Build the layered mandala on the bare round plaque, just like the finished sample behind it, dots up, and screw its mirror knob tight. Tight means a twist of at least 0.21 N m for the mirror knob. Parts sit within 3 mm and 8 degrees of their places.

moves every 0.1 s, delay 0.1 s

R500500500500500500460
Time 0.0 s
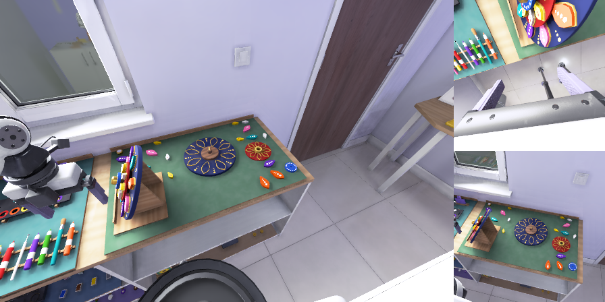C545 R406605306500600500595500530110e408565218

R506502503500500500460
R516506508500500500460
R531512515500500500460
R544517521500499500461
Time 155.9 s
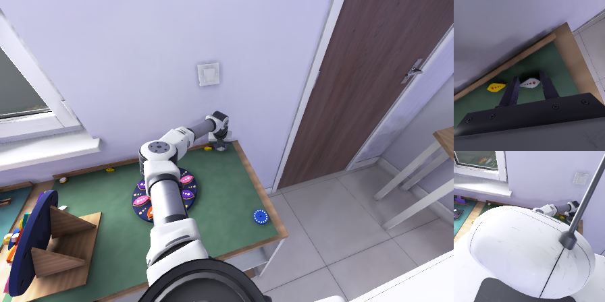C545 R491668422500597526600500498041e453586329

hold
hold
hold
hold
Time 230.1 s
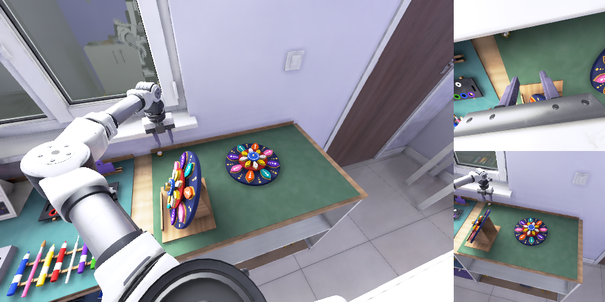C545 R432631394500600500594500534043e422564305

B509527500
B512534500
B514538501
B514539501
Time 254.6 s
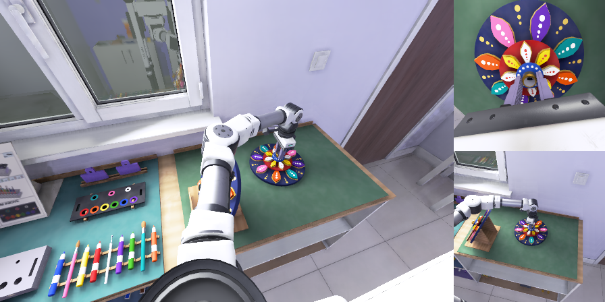C545 R560654397499600500491500600029e493580339

R501500500499565500500
R501500500500565500500
R501500500500565500500
R501500500499565500500
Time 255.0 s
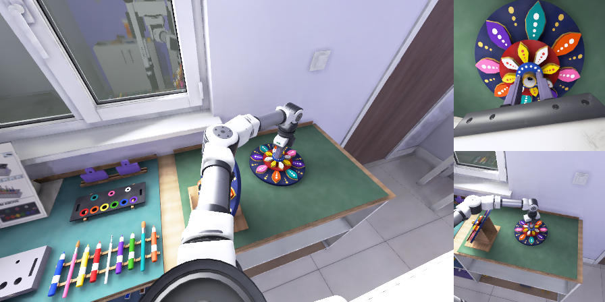C545 R560654397499600500571501570029e493581339

R501500499499564500500
R500500499499564500500
R500500499500565500500
R500500499500561501500
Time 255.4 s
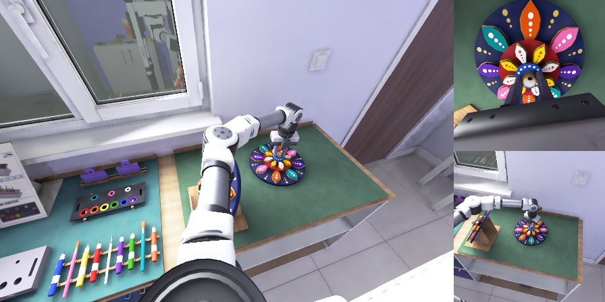C545 R560654397499600500599501489029e493581338

R500500499500540500500
R500500499500517500500
hold
hold
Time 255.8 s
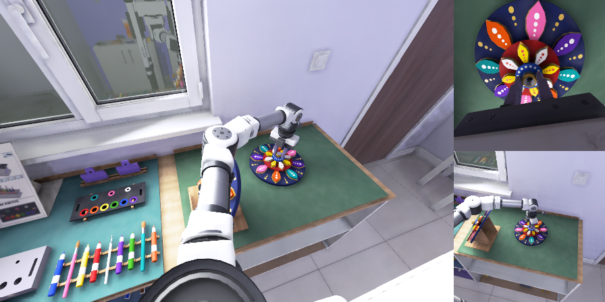C545 R560654397499600500577501436029e493582338

R499500499499500501515
R499501499499500501510
hold
R500501500500495500500
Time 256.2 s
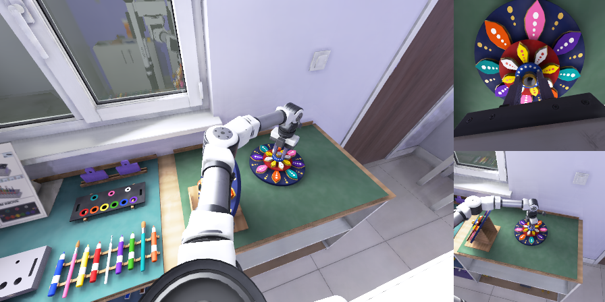C545 R560654397498600500577501436038e494582338

R500500501501475500500
R500500500501452500500
R500499500501439500500
R500500500500436500500
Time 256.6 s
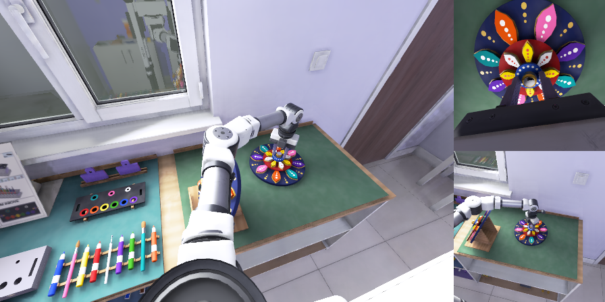C545 R560655397498600500593502463039e493581338

R500500501500436499500
R500500500500435500500
R500499500501435500500
R500499500501436500500
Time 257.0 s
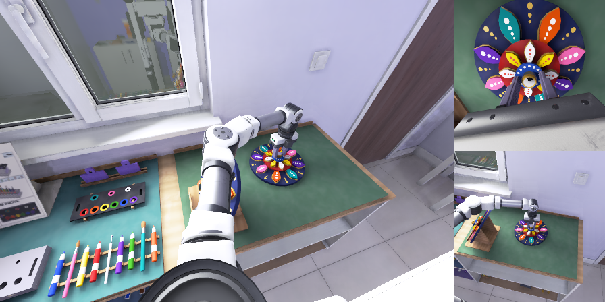C545 R560655397499600500588501548039e494581339

R500500500501436500500
R500500500500436499500
R500500500500435499500
R499500500500435500500
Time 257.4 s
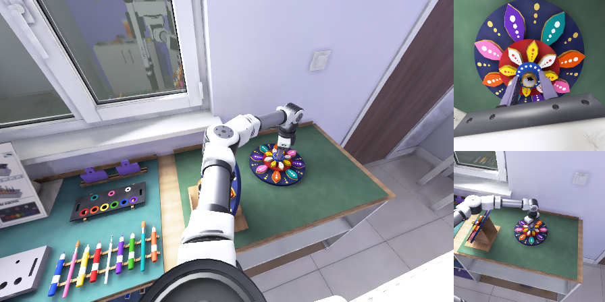C545 R560654397499600500518500598039e494580339

R500501500500435500500
R501500500501436500500
R500500500501436500500
R500500500500436500500
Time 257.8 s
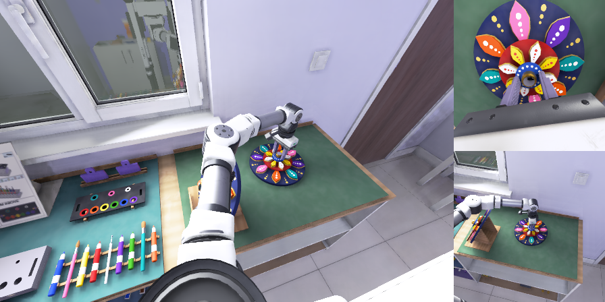C545 R560655397499600500435499576039e494580339

R500500500500436500500
R501500500501436500500
R500500500501435500500
R500500500500435500500
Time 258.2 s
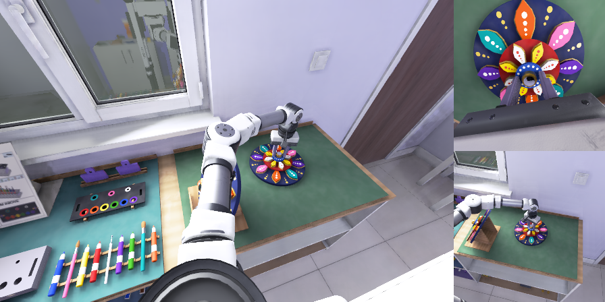C545 R560655397499600500400499498039e494579339

R500499500500436500500
R500499500500436500500
R500500500501436500500
R500501500501435500485
